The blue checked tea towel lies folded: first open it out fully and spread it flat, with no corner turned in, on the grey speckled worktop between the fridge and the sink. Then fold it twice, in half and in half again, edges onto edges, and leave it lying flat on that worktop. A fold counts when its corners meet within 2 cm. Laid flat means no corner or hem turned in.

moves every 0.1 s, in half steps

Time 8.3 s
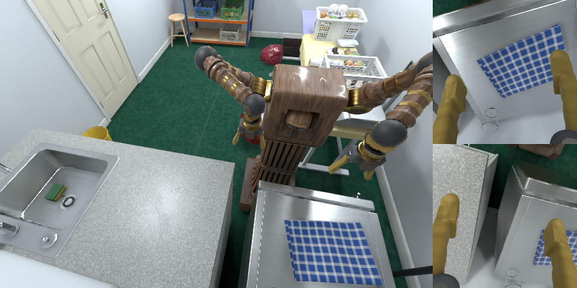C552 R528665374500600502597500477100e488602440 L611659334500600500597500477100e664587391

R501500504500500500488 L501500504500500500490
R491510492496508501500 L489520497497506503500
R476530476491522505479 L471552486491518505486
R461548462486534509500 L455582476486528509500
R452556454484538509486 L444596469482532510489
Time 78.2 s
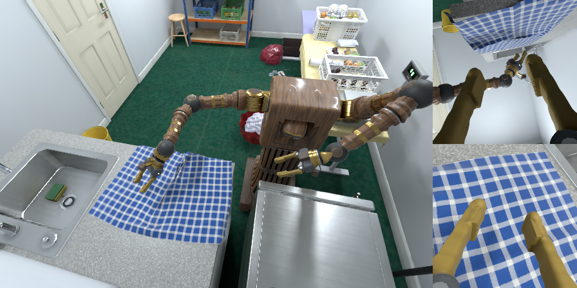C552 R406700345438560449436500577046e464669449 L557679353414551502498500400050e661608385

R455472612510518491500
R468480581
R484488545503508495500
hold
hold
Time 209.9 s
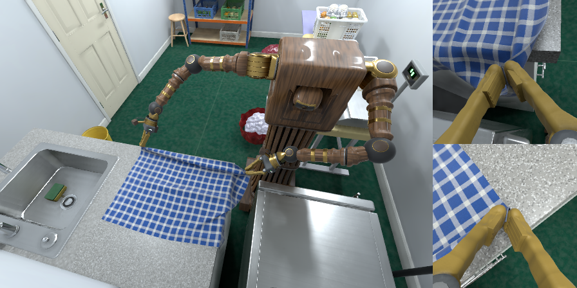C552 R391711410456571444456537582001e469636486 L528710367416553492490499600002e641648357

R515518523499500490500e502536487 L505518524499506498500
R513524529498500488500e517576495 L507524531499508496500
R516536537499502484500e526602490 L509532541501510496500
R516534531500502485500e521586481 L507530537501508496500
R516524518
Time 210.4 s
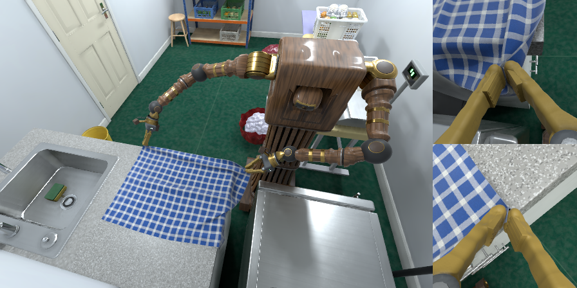C552 R392716416461574444460541582001e474652490 L529715372417555496495500600002e640651358

hold
hold
hold
hold
hold
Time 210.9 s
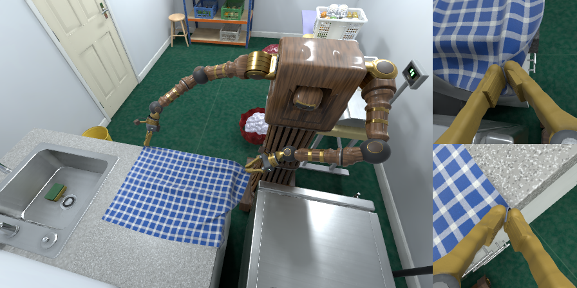C552 R393718417463575445461541582001e475654489 L530716374417556497496499600002e640651359

hold
hold
hold
hold
hold
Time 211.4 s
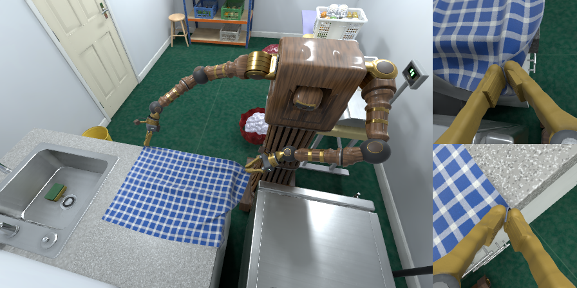C552 R393718417463575445461541582001e475654489 L530716374417556497496499600002e640651359

hold
hold
hold
hold
hold
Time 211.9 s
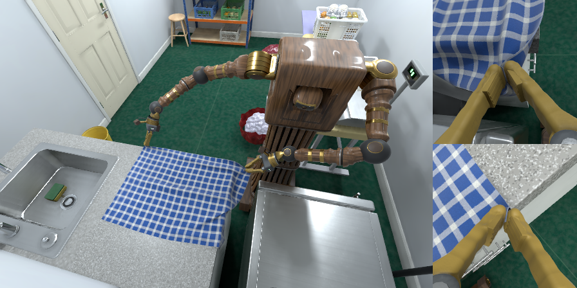C552 R393718417463575445461541582001e475654489 L530716374417556497496499600002e640651359

hold
hold
hold
hold
hold
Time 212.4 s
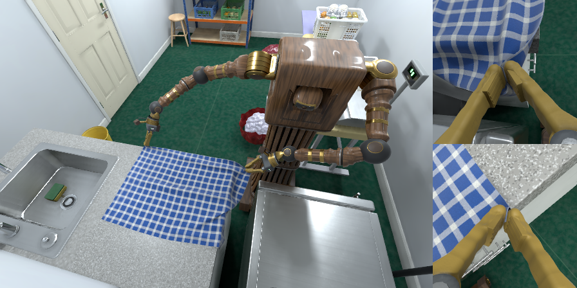C552 R393718417463575445461541582001e475654489 L530716374417556497496499600002e640651359

hold
hold
hold
hold
hold
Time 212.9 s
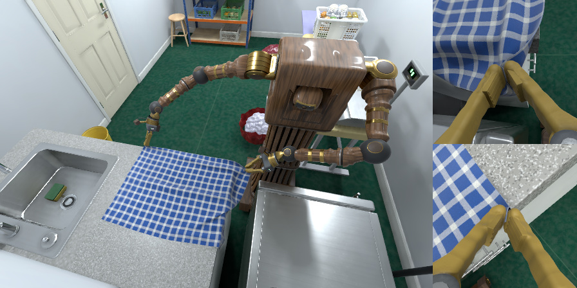C552 R393718417463575445461541582001e475654489 L530716374417556497496499600002e640651359

hold
hold
hold
hold
hold
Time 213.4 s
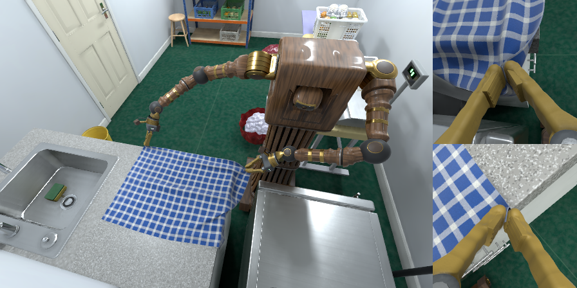C552 R393718417463575445461541582001e475654489 L530716374417556497496499600002e640651359

hold
hold
hold
hold
hold
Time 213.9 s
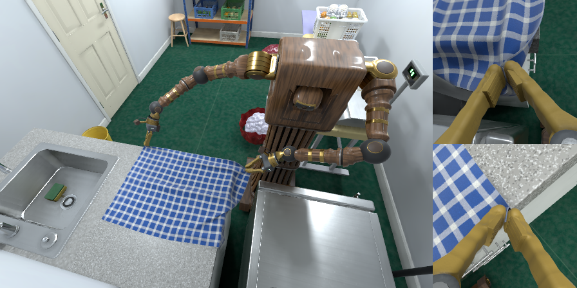C552 R393718417463575445461541582001e475654489 L530716374417556497496499600002e640651359

hold
hold
hold
hold
hold
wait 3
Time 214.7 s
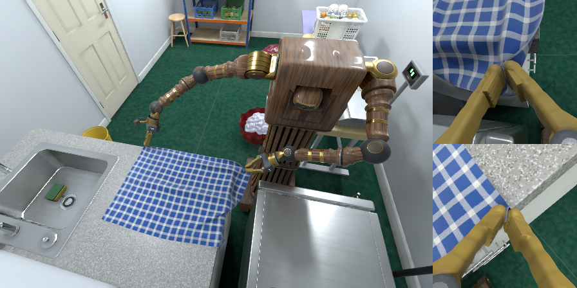C552 R393718417463575445461541582001e475654489 L530716374417556497496499600002e640651359

hold
hold
hold
hold
hold
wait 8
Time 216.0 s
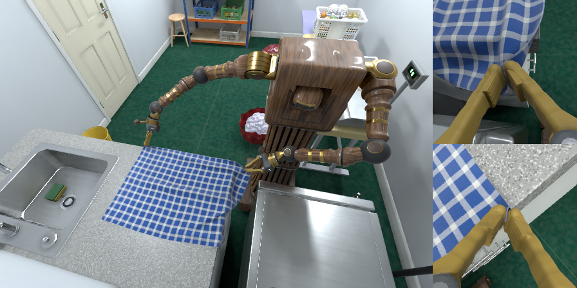C552 R393718417463575445461541582001e475654489 L530716374417556497496499600002e640651359

hold
hold
hold
hold
hold
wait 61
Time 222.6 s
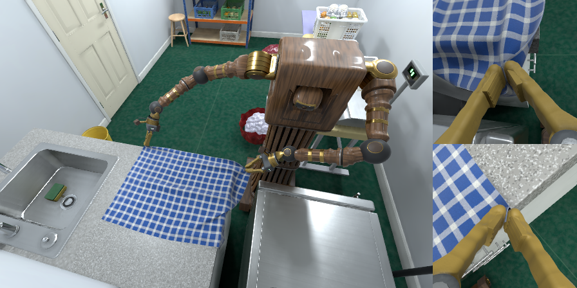C552 R393718417463575445461541582001e475654489 L530716374417556497496499600002e640651359

hold
hold
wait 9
L505500515
L508502525
L510502532
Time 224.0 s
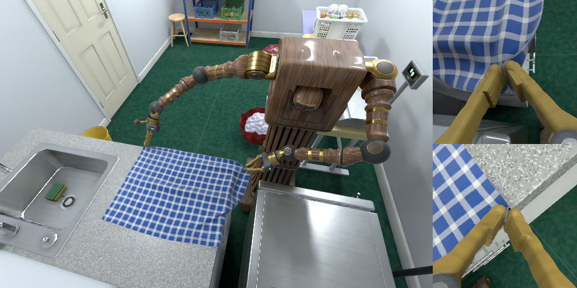C552 R393718417463575445461541582001e475654489 L530716375417556497496500600002e640651359

R506498505499500498517 L508502533500500500519
L506502525
R505498503499500498534 L503500516500500500536
L502500508502498499500
R507492504498502499500 L506496505
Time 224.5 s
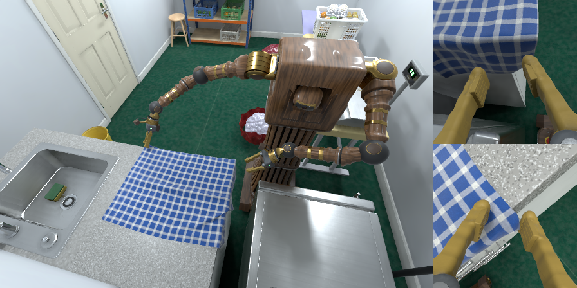C552 R392718417463575445461542582037e475654489 L531717379417556497496499600042e641653359

R513472515 L521476502
R521448527 L539452498
R528432535500500500500 L554434498
R533426532501498502500e506470534 L558426497506498500500
R534424496505492509500e499468517 L549422489530482501503
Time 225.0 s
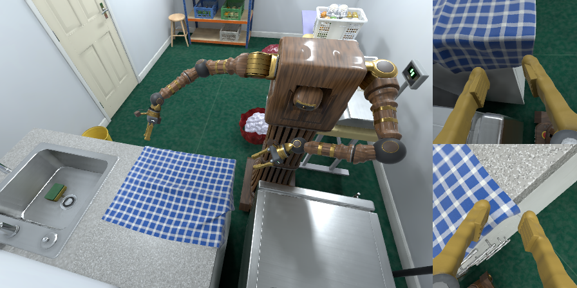C552 R396706422462575445462541583037e478649498 L540706378417556497494496600042e648646355

R536424455510486518503 L540420479557464503500
R537422424512480526500 L534418475576452504500
R539422410513478529505 L533416471585446503500
R539422409513476529500 L534414473587446505500
R539424410515476529507 L532414474587444505504
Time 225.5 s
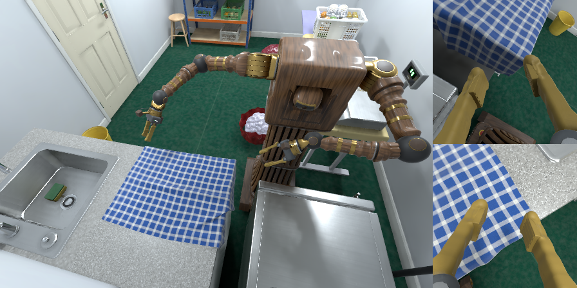C552 R404690406456572446444524579043e476643499 L547688372416555498462445575048e662641353

R538422411515476529500 L532416474587446505500
R537422409515478529500 L530416474587446505500
R537422409513478529500 L530416474587446505500
R540424406513478528500 L530416476589446502500
R548432389507482523500 L530410476589446502500
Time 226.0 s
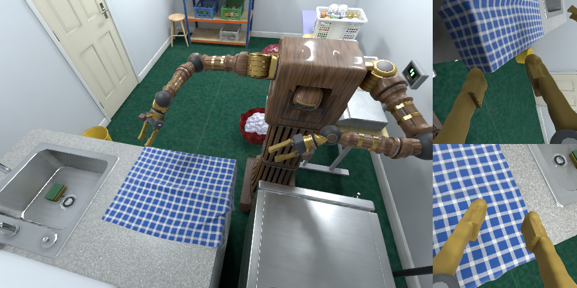C552 R410676389450568446430504571044e471636491 L553672365415553499447416515049e673637353

R558440367498486515500 L531402478590446501500
R565448350495490510500 L529396479590448501500
R569450343492490507500 L528394477590448501500
R569450343492490507500 L528394477590448501500
R569450343492490507500 L530394476590448501500
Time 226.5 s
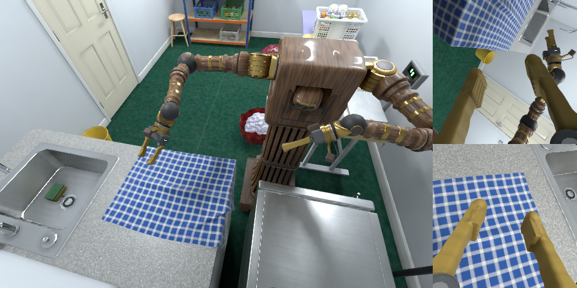C552 R424663354449562440423499564044e464623469 L560648358415552500460435436049e681629354

R569450345492490507500 L528392477590448501500
R567452350492492507500 L528396477589450502500
R554462383493494504500 L521418485570460502500
R539476423495496504500 L514446491546474500500
R524484455496496501500 L508464498529484499500
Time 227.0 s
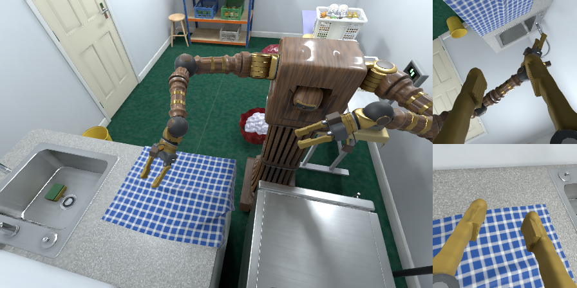C552 R435656328450557435421499561044e466611444 L564632353414551502484476404049e686620355

R517488468496496501500 L502474508521492500500e499452504
R516488470 L504476505521492500500e510388520
R518488469498498501500 L507474496521486502500e511374528
R516488472499498502500 L511470488521482500500e505410524
R516488472499498502500 L510472493521484500500e498450515
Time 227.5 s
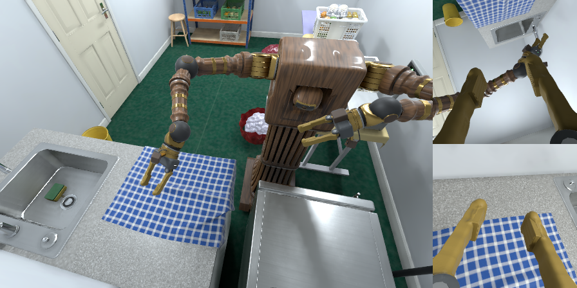C552 R439653320451555433419499559044e468609437 L566626352414550502492492401049e689600360

R515490473 L509476495521486500500e492474507
L504484499
R507494496
R503498503498500501500
R502498506 L500498506
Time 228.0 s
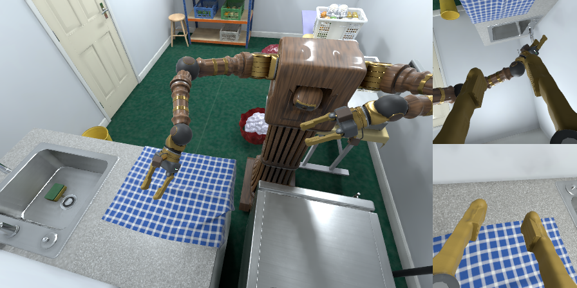C552 R440652316451554432419499559044e469608433 L566623351413550502497499400049e690593363

hold
hold
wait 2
R499500509 L499498509
hold
hold
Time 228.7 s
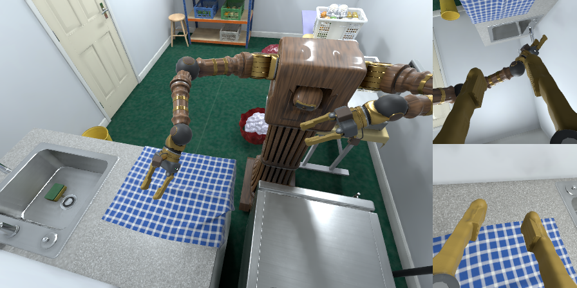C552 R440652316451554432419500559044e469608433 L566623351413550502497499400049e690593363

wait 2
R502500508 L499500504
R502506508e515510460 L499506504e485528484
R502516508e515520460 L500518506e485540484
R500532506e515534460 L500530506e485554486
R500544506e516548457 L500544506e486568483
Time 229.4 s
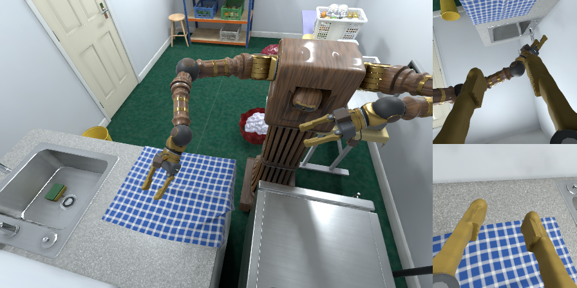C552 R440655316451554432419500559044e469610433 L566626351413550502497499400049e690595363

R502556506e516554457 L499554504e486576483
R502562506e516558457 L499562504e486580483
R502564506e514560458 L500562506e486582483
R502554506e515558460 L500556506e486580483
R502550506e515556460 L500550506e486578483
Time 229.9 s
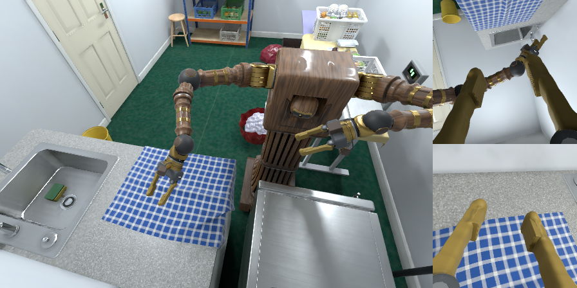C552 R440667316451554432419500559044e469622433 L566638351413550502497499400049e690607363

R502550506e515554460 L501550504e486578483
R502550506e515552460 L501550504e487576485
R502552506e515554462 L501552504e487576485
R502550506e515554462 L499550504e487576485
R502550506e514556462 L500550506e487578485
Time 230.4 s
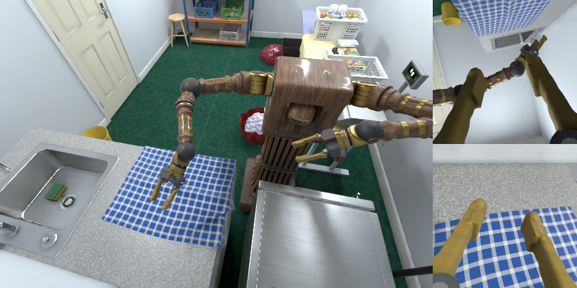C552 R440678316451554432419500559044e469633432 L566649351413550502497499400049e690618363

R502550506e514556462 L500550506e487578485
R502552506e514556462 L500552506e487578485
R502552506e514556462 L499550504e487578485
R502552506e514556462 L499552504e487578485
R502552506e514556462 L499552504e487576485
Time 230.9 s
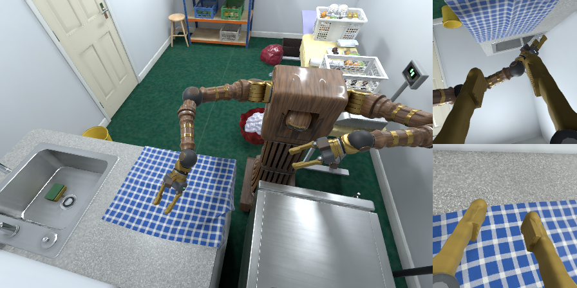C552 R440689316451554432419500559044e469644432 L566660351413550502497499400049e690629363

R502552506e514556462 L500552506e487576485
R502550506e514556464 L500550506e487576485
R502548506e514556464 L500548506e488576487
R502540506e515554466 L501540504e488574487
R502530506e515542466 L501528504e488562487
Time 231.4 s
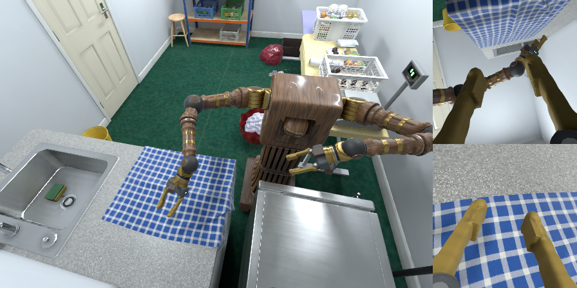C552 R440700316451554432419500559044e469655432 L566671351413550502497500400049e690641363

L499516504e488544487
Le487530485
hold
hold
L502500506
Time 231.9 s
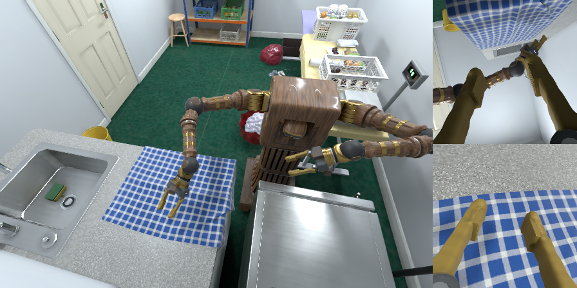C552 R440702316451554432419500559044e469658432 L566673351413550502497500400049e690643363

hold
hold
R490520482497498503509
R479540458491496505517
R471556440488494508500
R473558439486494509500
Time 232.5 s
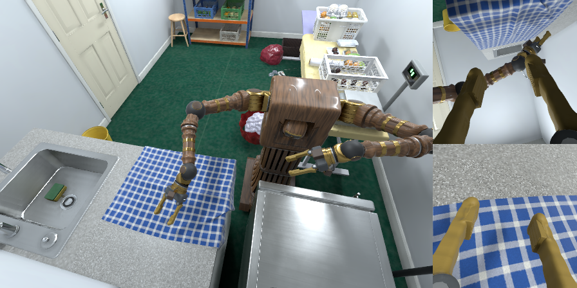C552 R437707310451551429418500557061e471660426 L566673351413550502497499400049e690643363

R484552461
R495546483
R500540500
R501536504e521540460
R500528494
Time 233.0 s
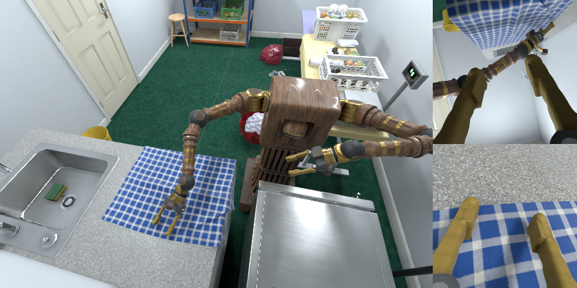C552 R434717304451546426417500556061e474667420 L566673351413550502497499400049e690643363

R496516480
R497508470
R496508468502500499500
R498506467
R499498471
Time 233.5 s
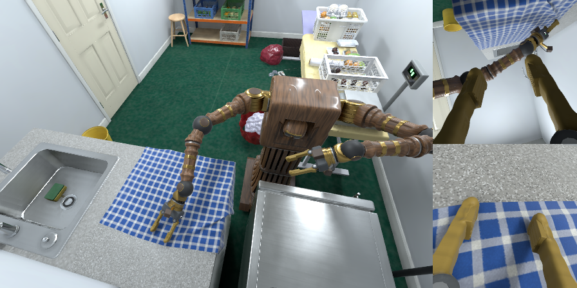C552 R432718297451546426417500556061e479669411 L567673352413550502497499400049e690643363

R506466486
R507432510
R485424555500508500500
R457444597502516499500
R435470621504520499500e461488558
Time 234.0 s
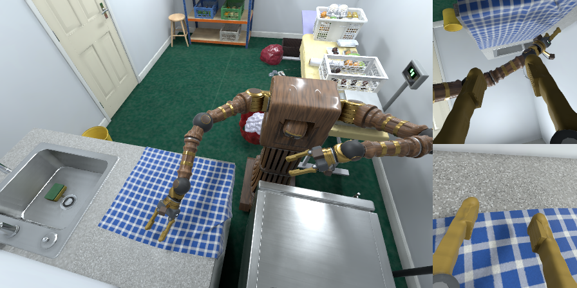C552 R429708299448547428419500558061e478662413 L566673352413550502497500400049e690644363

R424482628503522497500
R421482631503522497500
R419482632503524497500
R419482630503524497500
R419484630503524497500
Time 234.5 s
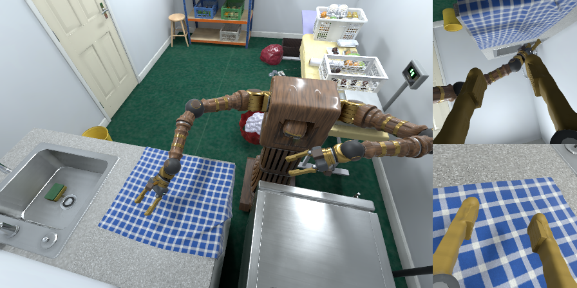C552 R414704322439549437428500569061e469660433 L566673351413550502497500400049e690644363

R429492629502524499500e483512547
R439502628501524502500e484522549
R446510625499524502500
R448512625499524502500
R450512624499526502500
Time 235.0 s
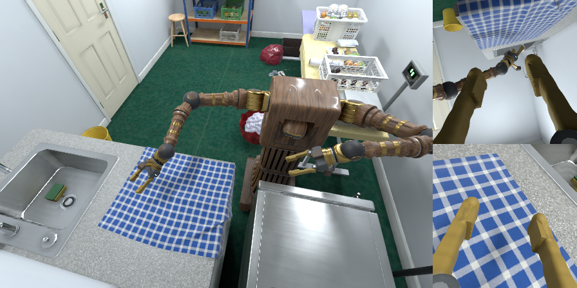C552 R398704350429549449442500582061e464664452 L566673351413550502497500400049e690644363

R455512619499524502500
R468508585499518502500
R483504547
hold
hold
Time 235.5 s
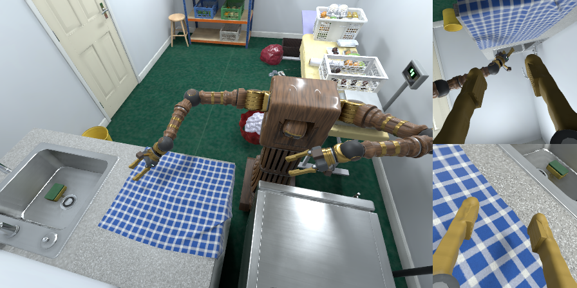C552 R392706365423547457452500588061e463669462 L566673351413550502497500400049e690644363

hold
hold
R501514504501500502500
R501530502
R500542500499502502500
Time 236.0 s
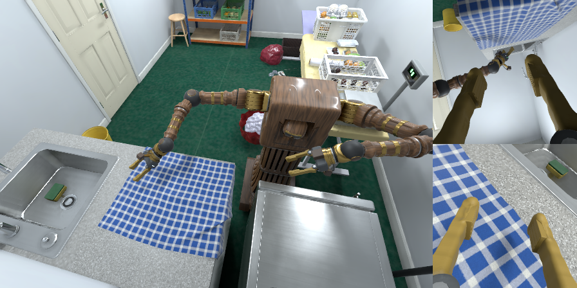C552 R392708365422547458452500588061e463669461 L566673351413550502497500400049e690643363

R500546500499502502500
R500546500497502503500
R496544501
R479530506499500502500
R458514513
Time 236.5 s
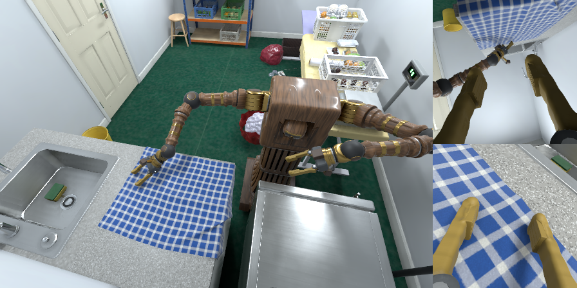C552 R390718364421544458453500588061e463670457 L566673351413550502497500400049e690643363

R443502518
R438502521
R436502524
R436502524502502499500e509502428
R436502524e509510420
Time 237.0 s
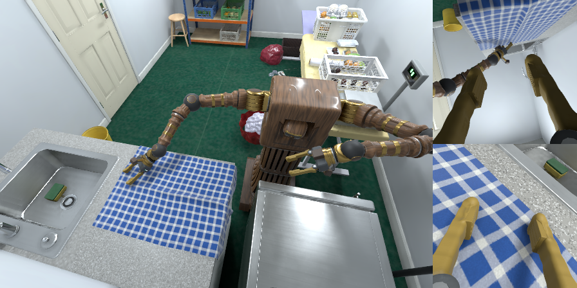C552 R377718367421544458453500588061e464669452 L567673351413550502497499400049e690643363

R440504523
R446504523
R452502521501500498500
R464486519
R487450519501500502500
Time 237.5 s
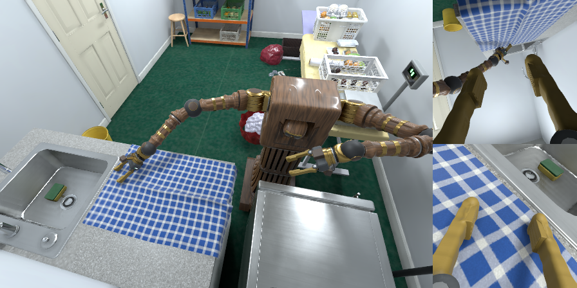C552 R365718369422546458453500588061e465670442 L567673351413550502497499400049e690644363

R520416519501500502496
R563402522501500498500
R595410523504498493493e494474583
R608422519505496490500
R614424517507494489496
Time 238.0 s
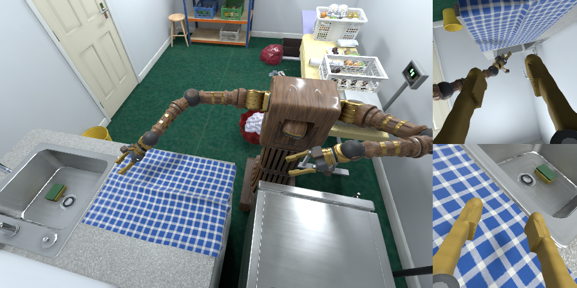C552 R376701372423548458452500588053e463665460 L566673351413550502497500400049e690644363

R616422517507494489500
R616424517507494489496
R616426517507494488500
R601436517507494488500
R569456512
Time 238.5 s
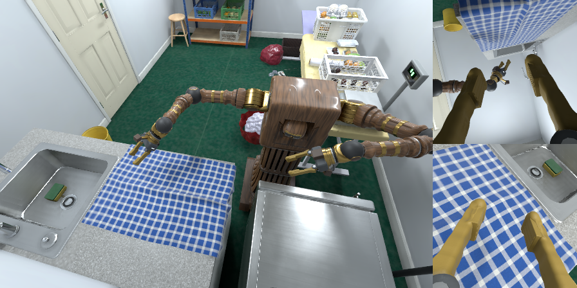C552 R399686374429556457448500585045e464672471 L566673351413550502497500400049e690644363

L499498504
hold
hold
hold
hold
hold
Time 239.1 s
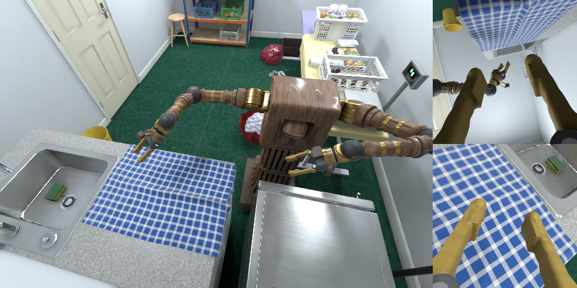C552 R403684374430558457447500585045e464672471 L566673351413550502497500400049e690643363

R504500505
hold
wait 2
R473526500497502505504
R444552494496504507508
R422574491495504510500
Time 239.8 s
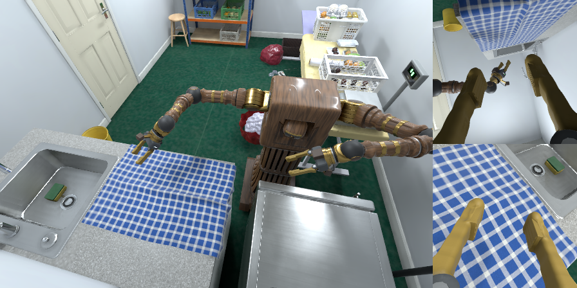C552 R400687374429556457448500586053e464672471 L566673351413550502497500400049e690643363

R415578490493504512503
R414580493493504512500
R414578493491506513504
R412578492491506513500
R420576491493504512500
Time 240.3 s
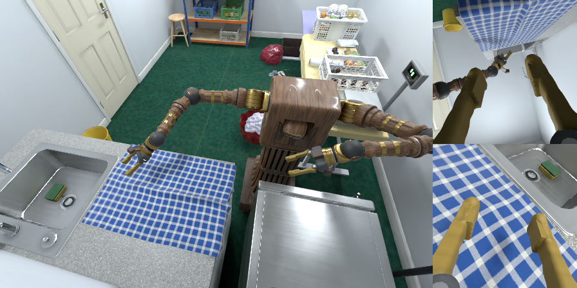C552 R380705370423548458452500588060e463666460 L566673351413550502497499400049e690643363

R446564494
R477550499497500505500
R497540503e506518439
R502534508e506520450
R492526509
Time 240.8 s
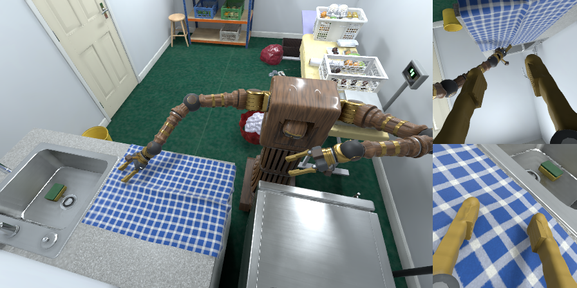C552 R373716369421544458453500588060e464667450 L566673351413550502497500400049e690643363

R480514510
R474502510501500498500
R471504513
R470502511
R472496513e515528426
